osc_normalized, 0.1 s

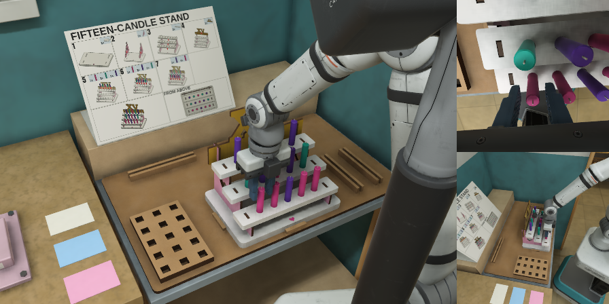R 389 196 931, 0 0 -100, 40 -91 0, 30. Base. Camera -337 339 1609, 79 -7 -61, -8 -100 1

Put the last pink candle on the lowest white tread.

[-0.005, -0.003, 0.069, 0.000, 0.000, 0.000, 0.45, 0.000, 0.000, 0.000]
